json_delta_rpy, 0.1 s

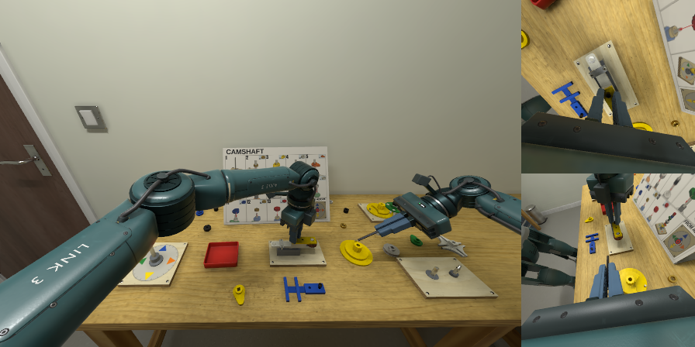R 460 -330 964, -1 82 -58, 100 0 -1, 4. L 499 -111 901, 0 0 -100, 76 -65 0, 16. Base. Camera 121 -1 1312, 89 -1 -46, -1 -100 0

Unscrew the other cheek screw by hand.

{"right": {"grip": 0.00}, "left": {"position": {"x": 0.0, "y": -0.6, "z": 0.0}, "rotation": {"roll": 0.0, "pitch": 0.0, "yaw": -13.2}}}
